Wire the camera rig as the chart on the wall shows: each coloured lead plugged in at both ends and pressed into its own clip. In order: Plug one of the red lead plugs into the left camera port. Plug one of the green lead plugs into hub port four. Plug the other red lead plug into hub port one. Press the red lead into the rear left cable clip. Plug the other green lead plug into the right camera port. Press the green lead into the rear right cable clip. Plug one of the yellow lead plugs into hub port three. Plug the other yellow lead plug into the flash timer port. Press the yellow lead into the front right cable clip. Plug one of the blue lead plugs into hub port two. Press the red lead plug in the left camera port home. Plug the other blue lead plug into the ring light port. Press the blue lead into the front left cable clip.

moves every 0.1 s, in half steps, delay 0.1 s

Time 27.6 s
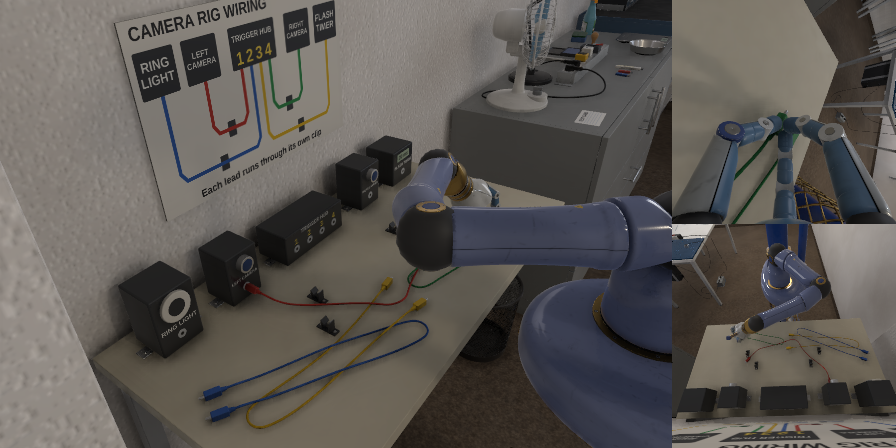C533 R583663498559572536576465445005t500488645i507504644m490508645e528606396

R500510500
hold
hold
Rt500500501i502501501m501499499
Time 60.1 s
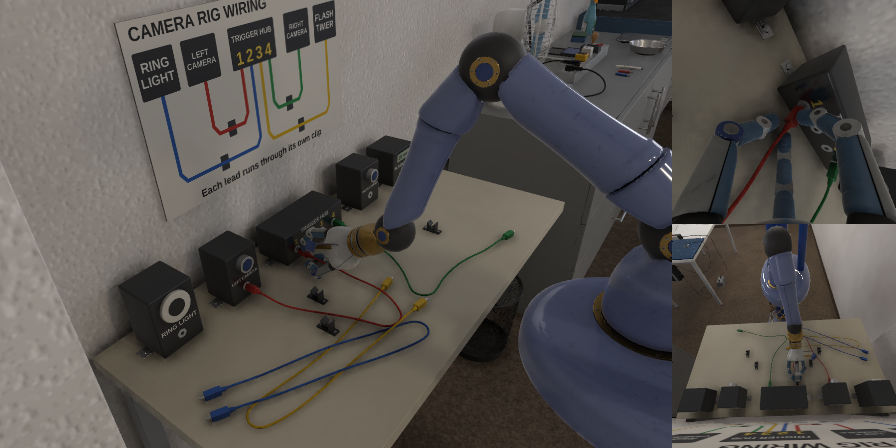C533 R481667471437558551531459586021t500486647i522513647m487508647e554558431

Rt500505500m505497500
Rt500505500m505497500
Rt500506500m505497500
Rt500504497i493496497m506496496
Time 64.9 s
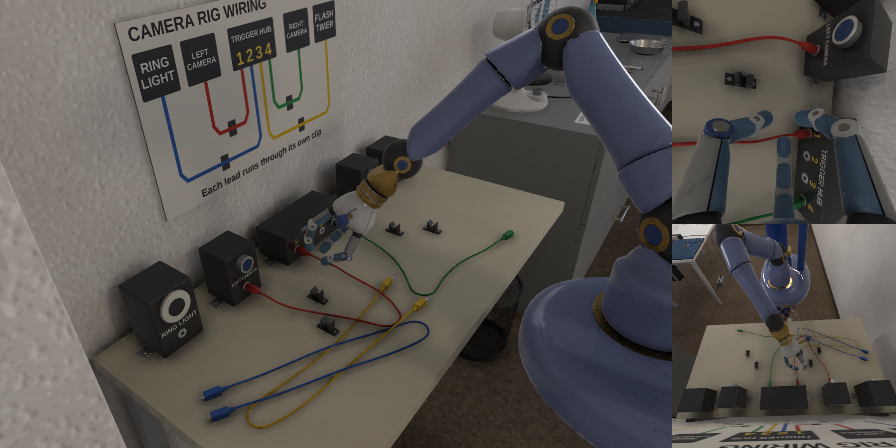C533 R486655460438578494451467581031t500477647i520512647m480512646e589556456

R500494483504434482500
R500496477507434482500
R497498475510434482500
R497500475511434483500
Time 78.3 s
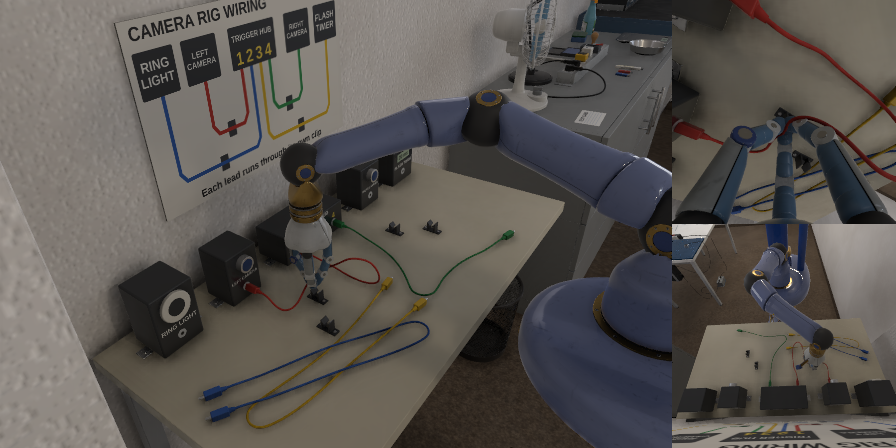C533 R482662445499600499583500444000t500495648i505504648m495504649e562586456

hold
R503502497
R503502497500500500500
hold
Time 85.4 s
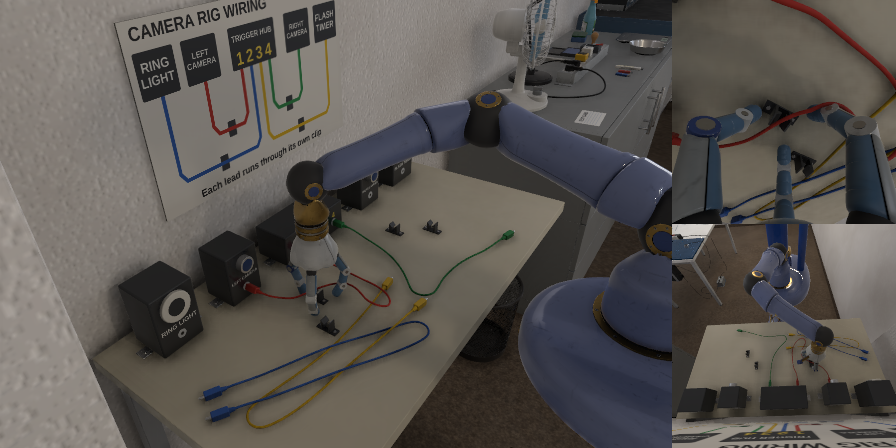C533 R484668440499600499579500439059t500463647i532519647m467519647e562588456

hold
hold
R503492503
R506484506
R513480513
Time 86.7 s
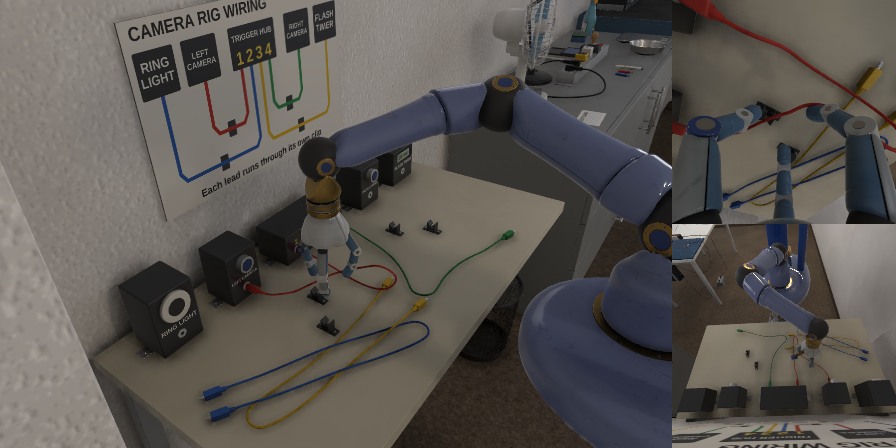C533 R490658444499600499579500439059t500463647i532518646m467519647e568582459

hold
hold
hold
hold
R499494496
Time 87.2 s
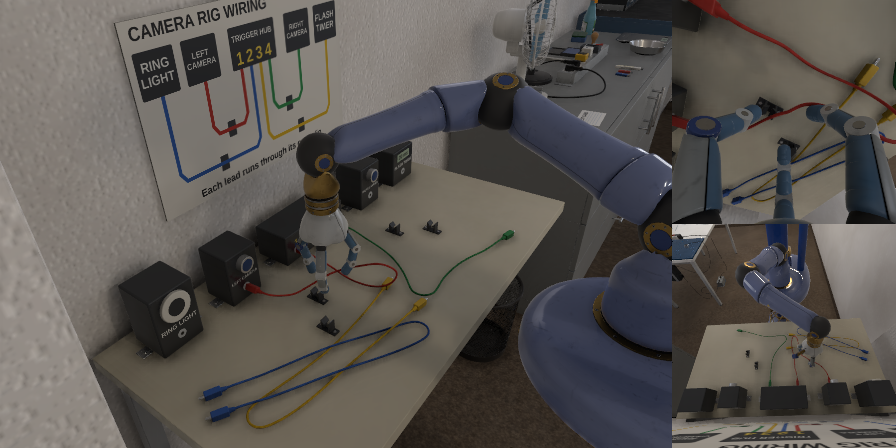C533 R489657443499600499579500439059t500463647i532518646m467519647e568581458

R497488492
R497486489
R497486489
R497492492
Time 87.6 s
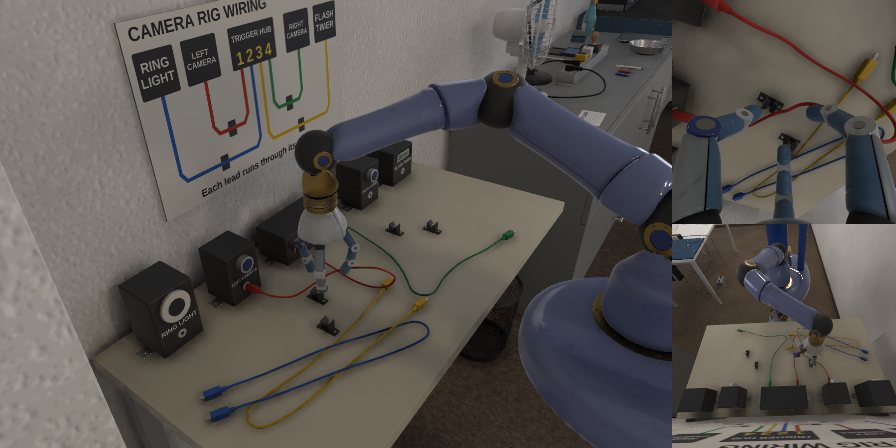C533 R489655441499600499579500439059t500463647i532518646m467519647e567580458

hold
hold
hold
R490494510500518500500t500505500i497498500m503498500
R479490519500536500500t500510500i492495500m508495500
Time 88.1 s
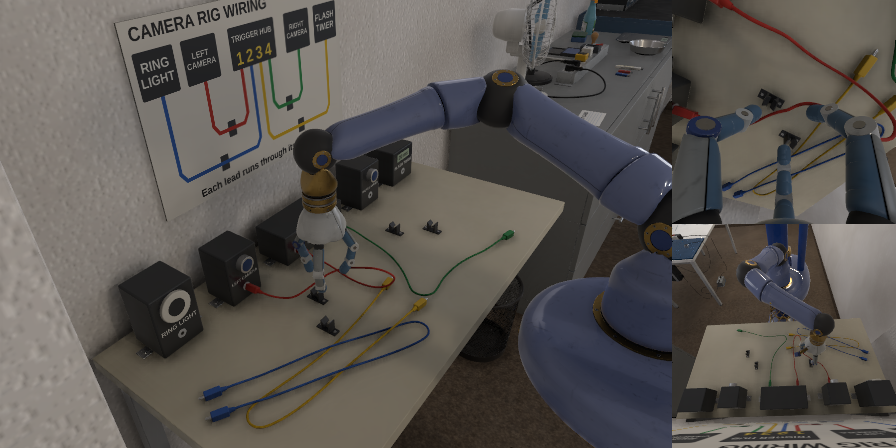C533 R489654441499600499579500439059t500463647i532519646m467519647e567579457

R473494524500542500500t500513500i490494500m510494500e482510490
R476500524500540500500t500506500i491495500m510494500
R485502516501526501500t500505500i496498500m505498500
R494502506t500502499m501499499
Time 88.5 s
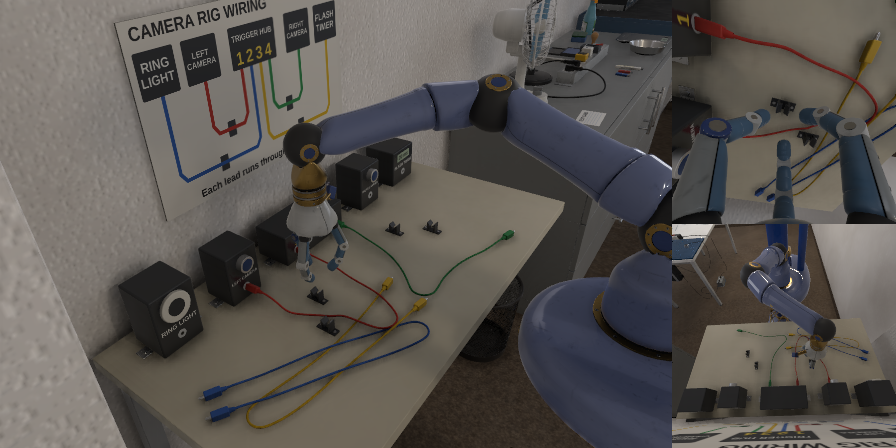C533 R484653445499600498559499419038t500474647i524513647m476514647e563580455

Rt500507498i495497498m505497498
Rt500501500i498499500m502499500
Rt500502499i497498499m503498499
Rt500498501i501501501m499501501
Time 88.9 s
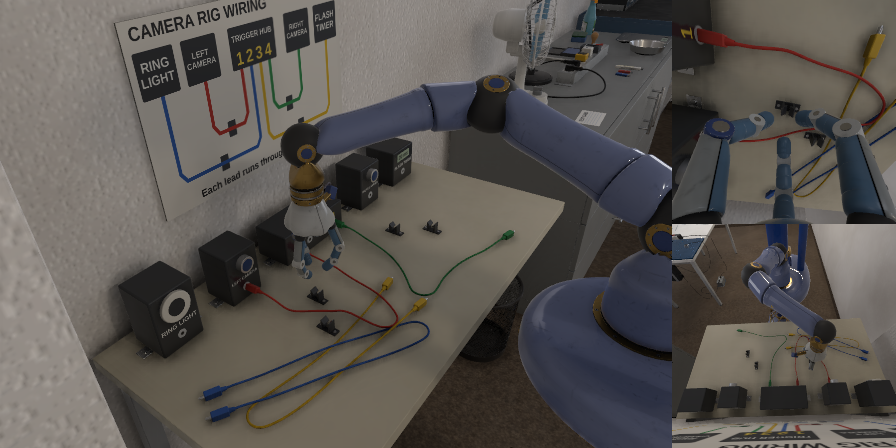C533 R483653446499600499556500417029t500479646i520511646m480511646e563580455

R500500497500502500500t500502501i499500501m501500501
R508504486500516500500t500501500i498499500m502499500
R515510473500534500500t500509496i489493495m511494495
R518510467500544500500t500501500i499499500m501499500
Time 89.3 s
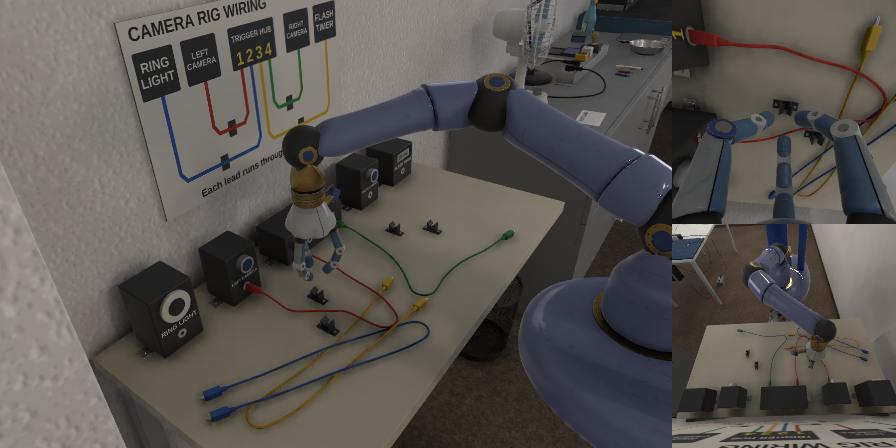C533 R484654444498600499549500413027t500479646i519511646m481511646e563580455

R517510469499546499500t500506498i493496497m507496497
R517510472497548500500t500497503i503502503m496502503e507490501
R515510473499548501500t500502499i497498499m503498499e506494503
R515510473500548500500t500496501i504502502m496502502
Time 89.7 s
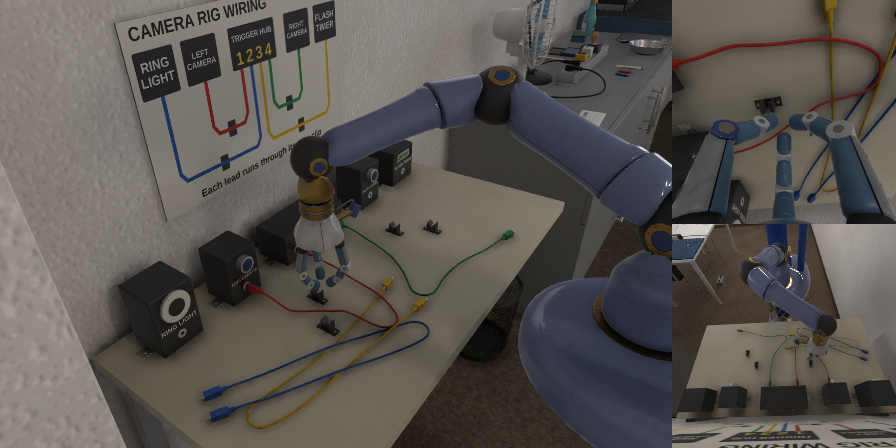C533 R487656437498600499516500401017t500483646i514508645m486508645e565577455

R515514473499548499500
R517522472499546499500t500497501
R515528473500542500500t500499501
R511534480500526500500
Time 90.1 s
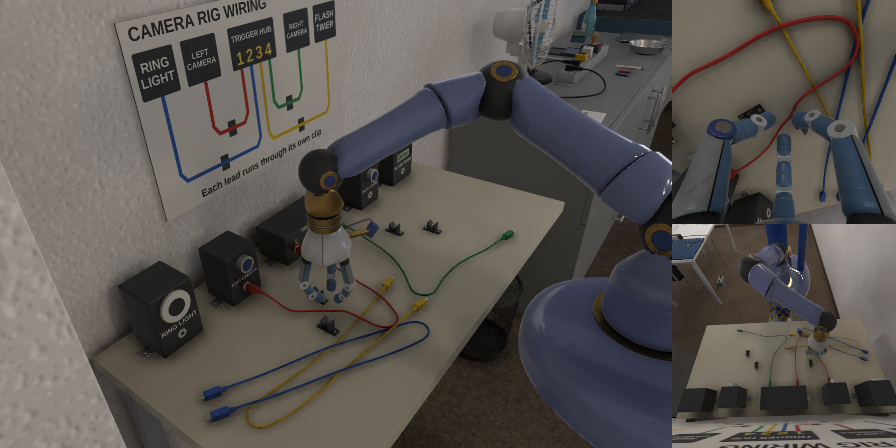C533 R491660431498600500482500402023t500480646i517509646m483510646e565575454

R507538490e496518504
R503536497e494524506
R501528499500500500500e496518504
hold
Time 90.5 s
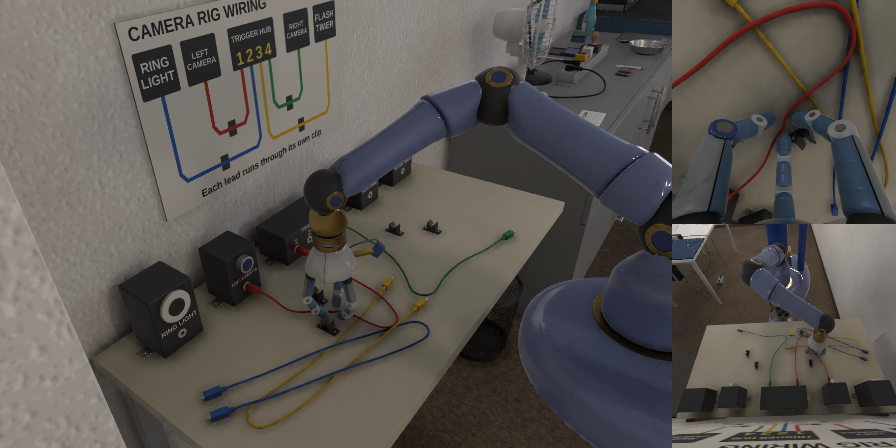C533 R492668429498600500475500403023t500480647i517509646m483510646e564577454

R500504500
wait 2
Rt500503500i498499500m502499500
Rt500505500i496498500m504498500
Rt500505500
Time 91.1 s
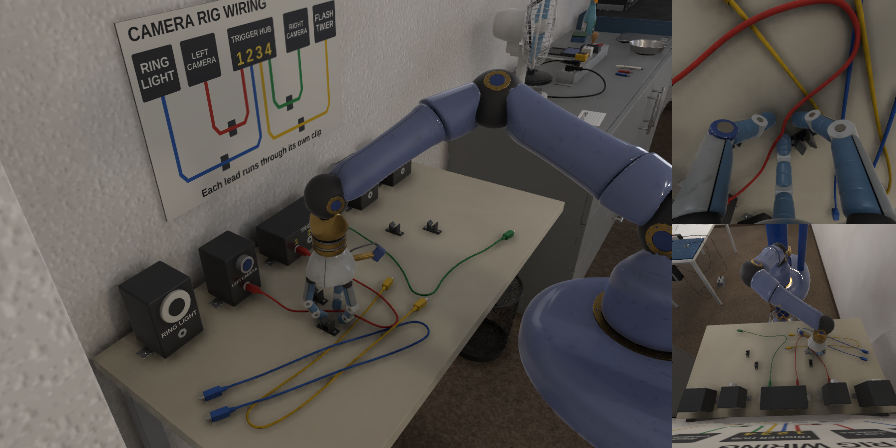C533 R492669429498600500475500403022t500481647i516509646m484509646e564578455

Rt500504500i496498500m504498500
Rt500503499i497498499m503498499
Rt500507497i491495496m509495496
R500496500t500501500i499499500m501499500
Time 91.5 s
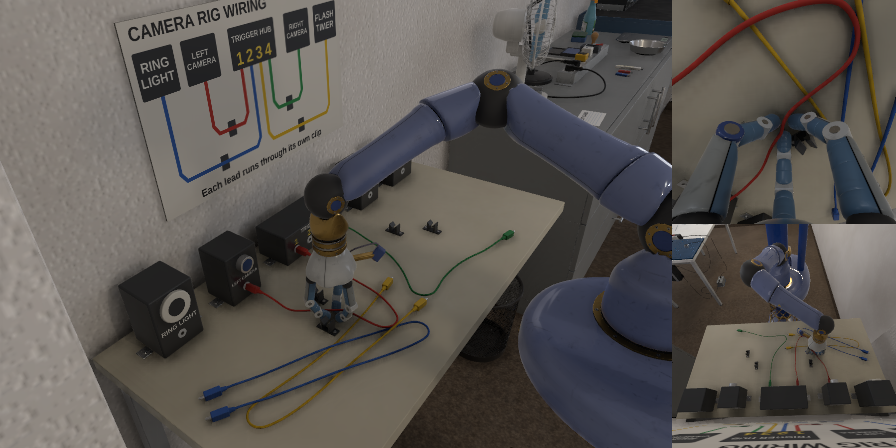C533 R492669429498600500475500403012t500487646i512507646m488507646e564578455

R500482500t500504499i495497498m504497498
R500466503500498500500t500503499i496498498m503498498
R497460509500484500500t500503499i497498499m503498499
R496464516500470500500t500501500i499500500m501500500
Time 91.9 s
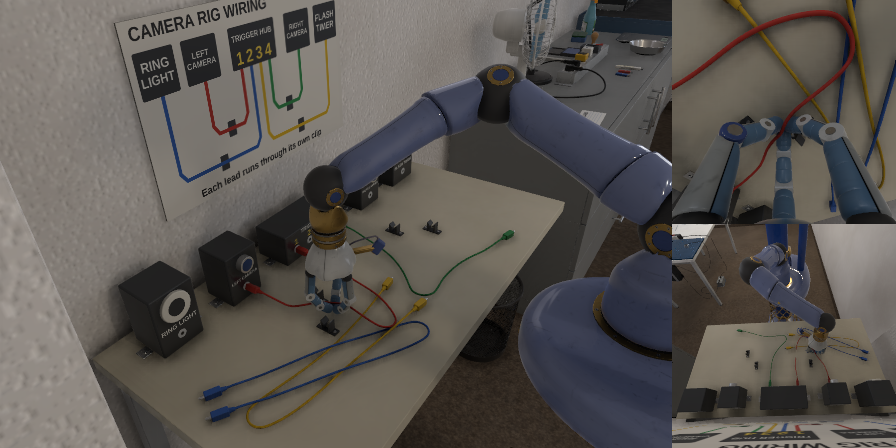C533 R492664430498600500477500403001t500491645i507504644m492504644e564576454

R495474520500458500500t500499500i502501501m499501501
R495482520500452500500t500499501m499501501e506510508
R495488520500450500500i502501501m498501501e503516508
R495490520500450500500t500496502i504502502m496502502
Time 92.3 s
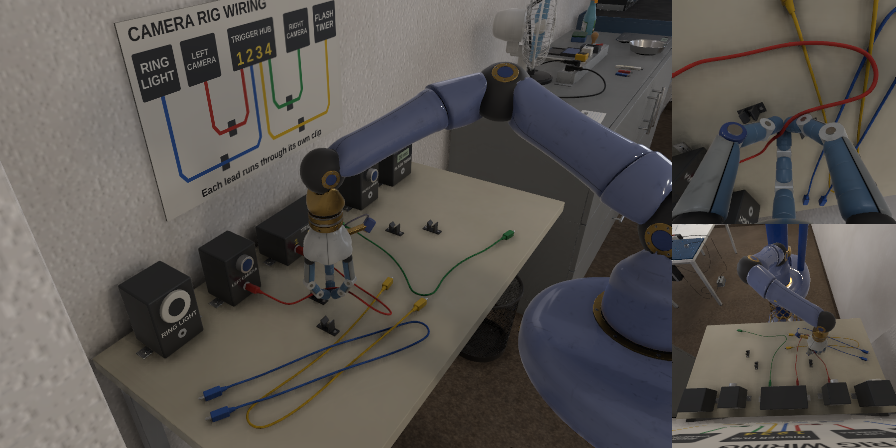C533 R491659434498600500508500400003t500490645i508504645m492505645e566576455

R495492520500450500500
R496492521500450500500
R495494523500450500500t500499500
R495496523500450500500e501516507
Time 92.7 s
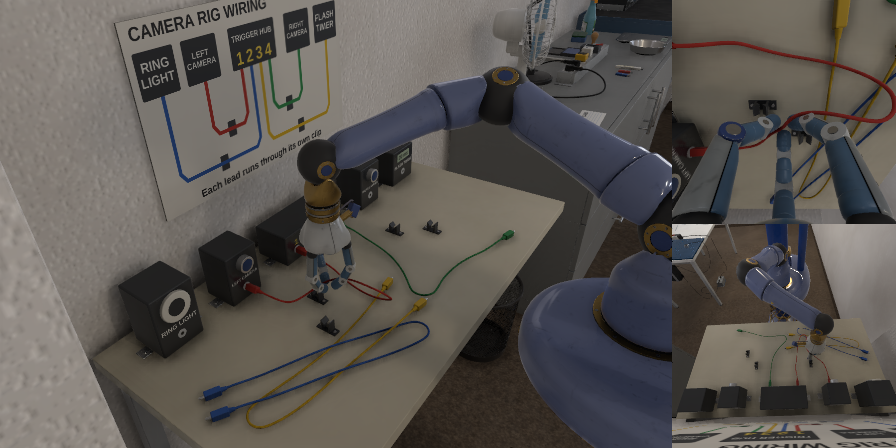C533 R490657438498600499543499410010t500487647i511506646m489506646e567578457

R492498526500452500500e501518507
R493498527501458501500e500514506
R497498517501474501500
R500500506
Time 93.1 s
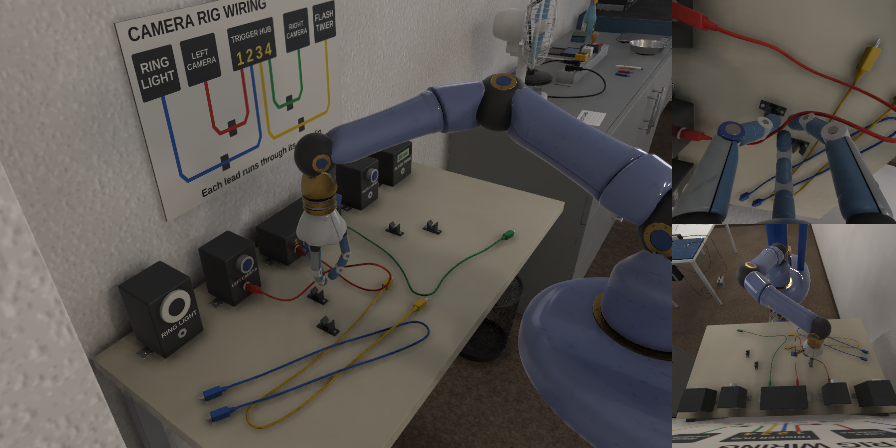C533 R488657443499600498570500428011t500487647i512506647m488507646e567581458

R499500501500498500500
hold
hold
hold
R493500499500504500500t500494500i505503500m495503500
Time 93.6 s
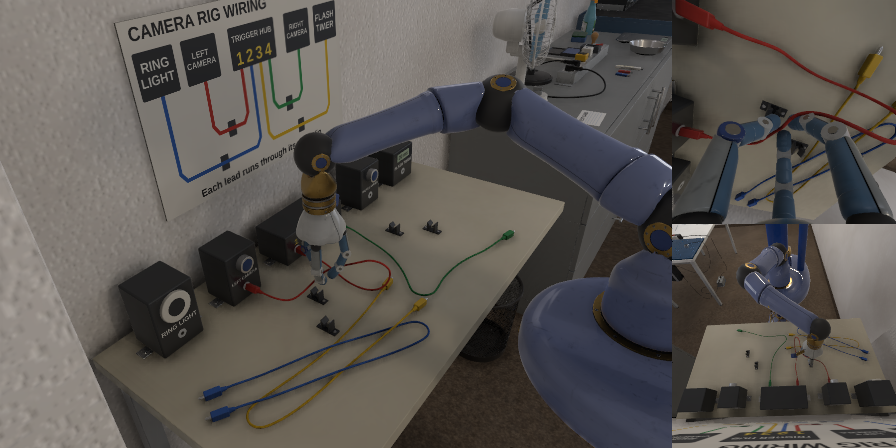C533 R488657444499600498571499430011t500487647i512506647m488507646e567581458

R484500499501506499500t500489500i510506500m490506500
R483500497501506499500t500486500i513508500m487507500
R486500500501508501500i510506500
hold
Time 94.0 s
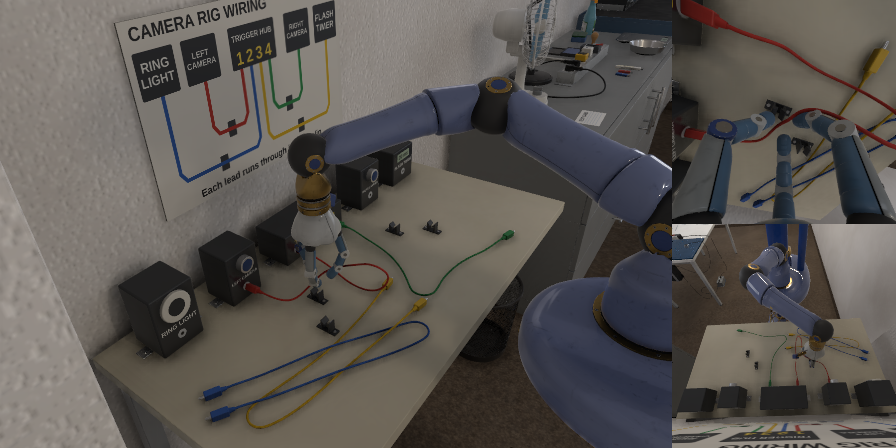C533 R486657443500600499569499427029t500477647i519511646m481511646e564582456

R497500500t500498500
hold
hold
hold
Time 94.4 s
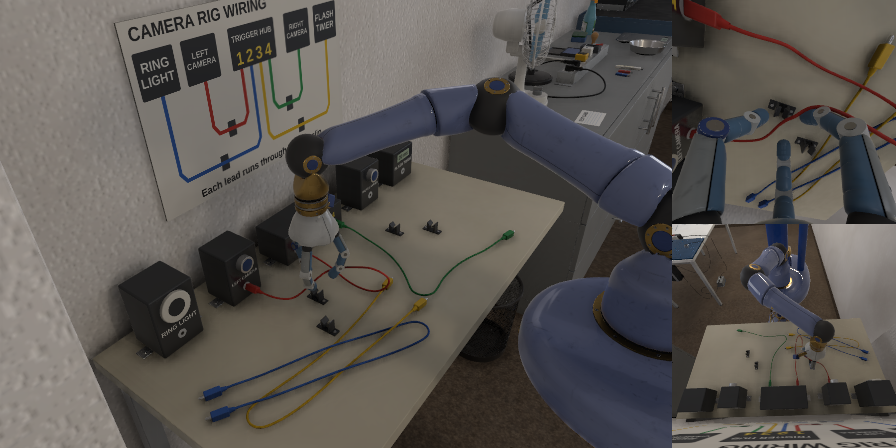C533 R485657444499600499567500426042t500472647i525515647m475514646e564582456

R500498506500522500500
R502496510499542499500
R500498511499550499500
R500504511500546500500e501502501
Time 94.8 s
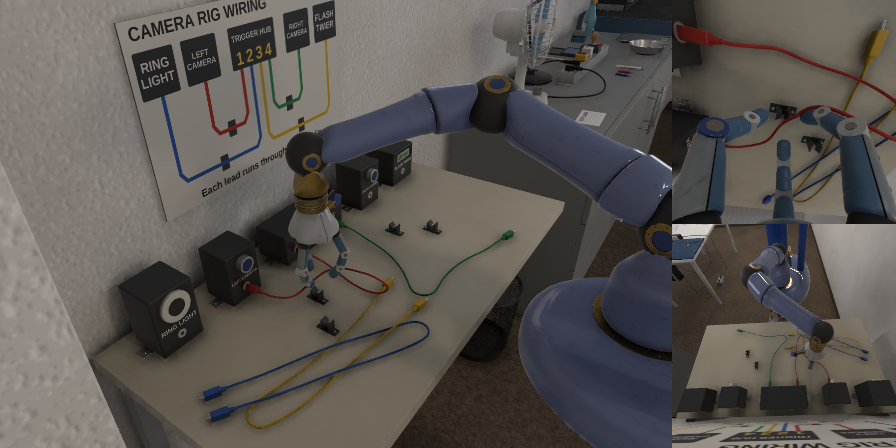C533 R485657445499600499551499414042t500471647i525515647m475514646e564581456

R500514506500530500500
R500520503500514500500
R499522501
R500520500
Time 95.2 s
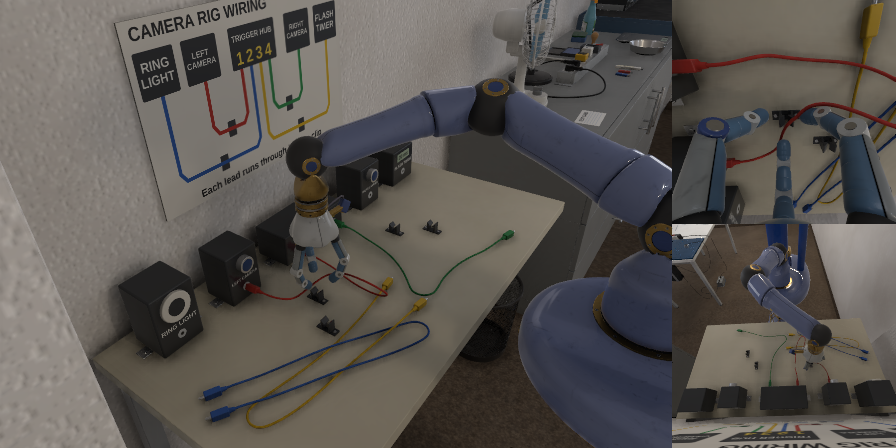C533 R484660446499600499534499406042t500471647i525515647m475514646e563582456

R501518499500498500500
R501514499500496500500
R501508499
hold
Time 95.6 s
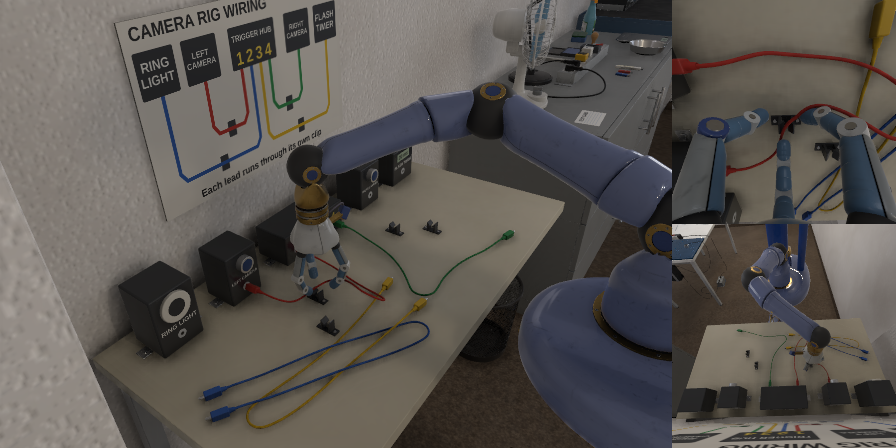C533 R485664446499600499536500407042t500471647i525515647m475514646e563584456

R500500500
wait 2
R501506499501494501500
R503512500501488501500
R503514500500484500500
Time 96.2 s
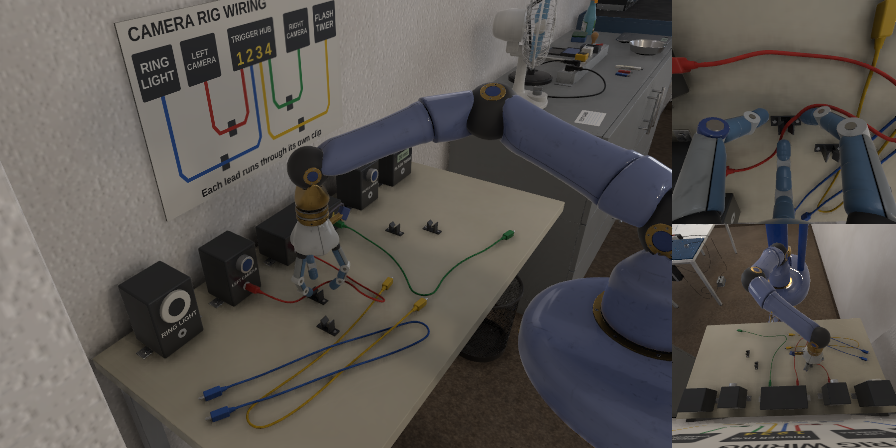C533 R485664446498600499537500407042t500471647i525515647m475514646e563584456

R500516500500486500500
R500516500500490500500m501500500
R500516500500494500500
R500514500
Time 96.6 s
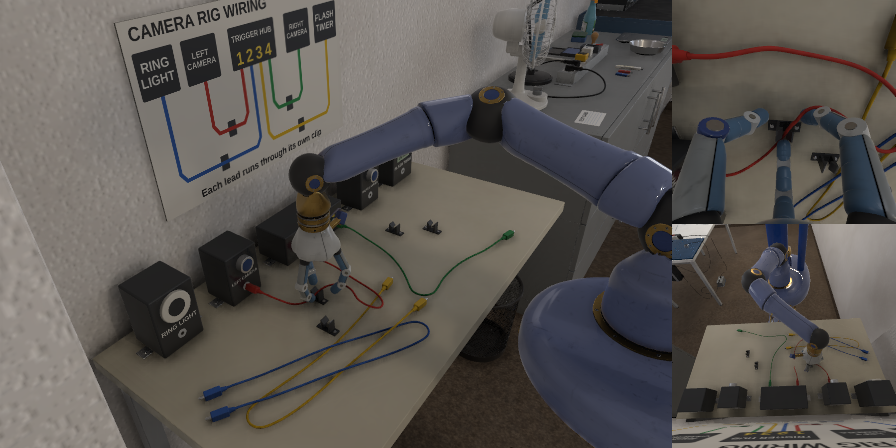C533 R485667446498600499546500411042t500471647i525515646m475514646e563586456

R500512500500498500500
hold
Rm500501501
hold
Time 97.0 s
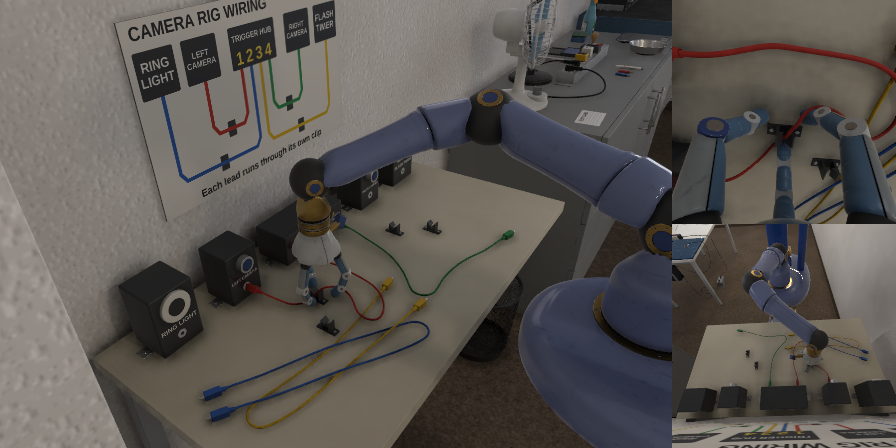C533 R485669446498600499547500412041t500472647i525515646m476514646e563587456

hold
R497502503500486500500
R496502504500470500500i500499501e500514503
R493502504500464500500
R493502504500468500500
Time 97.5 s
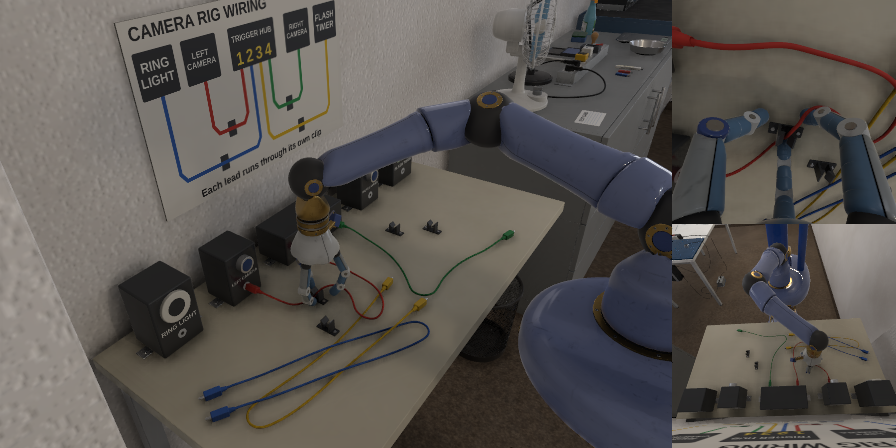C533 R484669446498600499559500419041t500472647i525515647m476514647e563588457

R496504501500480500500m499500500
Rm499500500
hold
Ri501498500
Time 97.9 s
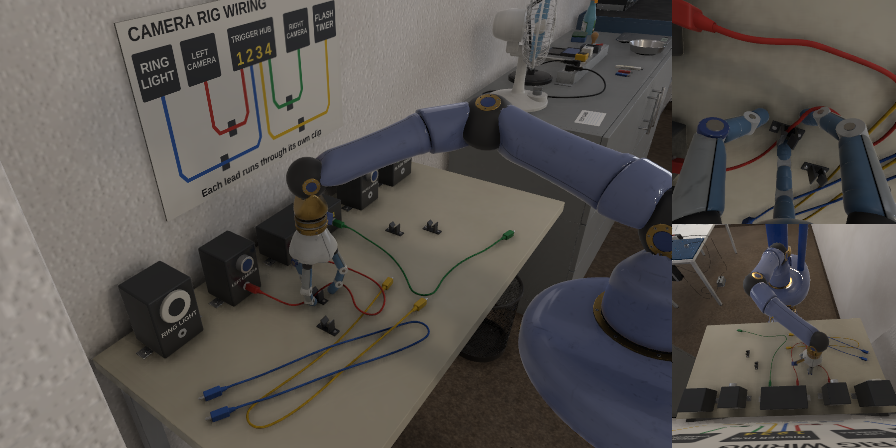C533 R483669446499600498568500427041t500472647i524515647m475514647e562589456

hold
hold
R503506500500516500500
R507506499500534500500m499500500
R510506496500544500500
